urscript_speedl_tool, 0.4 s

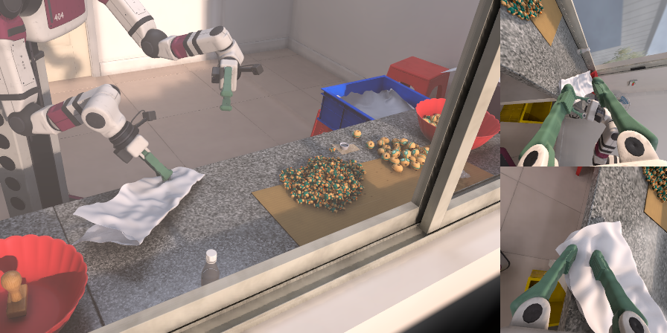R -167 669 949, 63 77 7, 50 -33 -80, 23. L -21 533 1100, 0 21 -98, 0 -98 -21, 30. Camera 1433, 4 56 83, 100 -8 0

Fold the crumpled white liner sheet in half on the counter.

speedl(in_tool([-0.006, -0.007, 0.007, -0.41, 0.06, -0.29]), a=5) # right
rq_move(186) # right
speedl(in_tool([0.000, 0.000, 0.000, 0.00, 0.00, 0.00]), a=5) # left
rq_move(179) # left
